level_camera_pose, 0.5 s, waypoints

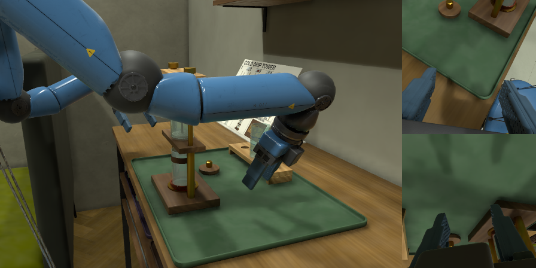R 123 299 677, -35 88 31, -67 -1 -74, 54. L -184 267 1000, 51 67 -54, -73 0 -69, 80. Base. Camera 378, 0 29 96, 100 0 0
R531575419465588531433499426054 L454567500551567446427500431080 B500500500

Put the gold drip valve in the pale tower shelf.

B542509500
